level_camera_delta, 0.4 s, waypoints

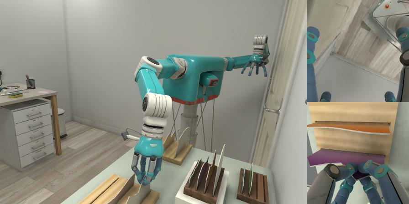R -6 363 460, -11 97 -22, 94 17 29, 5, tips 0 -9 124, 9 0 124, 0 9 124, -9 0 125. L 676 131 1266, 0 100 0, -70 0 -71, 126, tips 0 73 123, 73 0 123, 0 -73 123, -73 0 123. Base. Camera 451, 1 28 96, 100 -5 0

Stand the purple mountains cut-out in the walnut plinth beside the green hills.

R499482500500500500495t500517489i476500484m500476483r525500482 L500500500 B500500500
